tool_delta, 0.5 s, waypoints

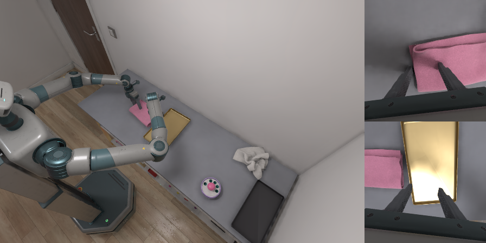R -193 1144 769, 0 100 0, 65 0 -76, 73. L -394 1261 1014, 16 98 -14, 73 -21 -65, 73. Base. Camera 1283, -1 83 56, 100 1 0

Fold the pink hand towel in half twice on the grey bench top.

R500500500 L500506503494500500478 B500500500
